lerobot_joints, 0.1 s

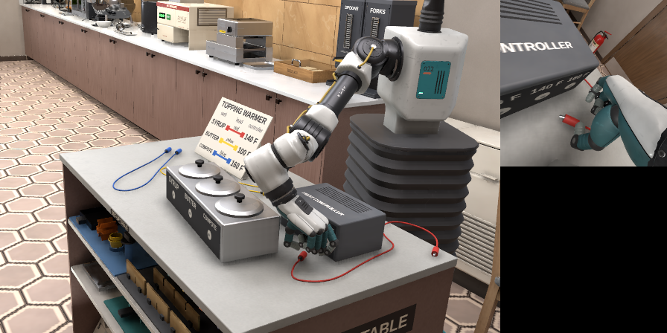R joints 43 37 61 66 -98 -68, 523 -433 23, -5 4 -100, 51 86 0, 24, tips 17 20 107, 16 75 108, 6 43 74, -10 40 66, -21 39 60. Torso joints 331. Base. Camera 1598 -714 600, -94 12 -33, 12 99 5
{"j1.pos": 43.0, "j2.pos": 37.0, "j3.pos": 61.2, "j4.pos": 65.6, "j5.pos": -97.5, "j6.pos": -67.8, "grip.pos": 25, "thumb_x.pos": 16.6, "thumb_y.pos": 20.2, "thumb_z.pos": 107.1, "index_x.pos": 16.3, "index_y.pos": 74.9, "index_z.pos": 107.9, "middle_x.pos": 6.3, "middle_y.pos": 43.3, "middle_z.pos": 74.2, "ring_x.pos": -9.7, "ring_y.pos": 40.2, "ring_z.pos": 65.8, "little_x.pos": -21.4, "little_y.pos": 39.3, "little_z.pos": 59.8, "t1.pos": 330.7, "forward.pos": 0.0, "left.pos": 0.0, "turn_left.pos": 0.0}

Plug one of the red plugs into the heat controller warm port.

{"j1.pos": 43.8, "j2.pos": 36.9, "j3.pos": 57.7, "j4.pos": 65.5, "j5.pos": -99.4, "j6.pos": -74.0, "grip.pos": 19, "thumb_x.pos": 16.6, "thumb_y.pos": 23.2, "thumb_z.pos": 106.1, "index_x.pos": 16.3, "index_y.pos": 69.9, "index_z.pos": 107.9, "middle_x.pos": 5.5, "middle_y.pos": 43.3, "middle_z.pos": 74.3, "ring_x.pos": -9.8, "ring_y.pos": 41.0, "ring_z.pos": 65.9, "little_x.pos": -21.3, "little_y.pos": 39.1, "little_z.pos": 59.1, "t1.pos": 330.7, "forward.pos": 0.0, "left.pos": 0.0, "turn_left.pos": 0.0}
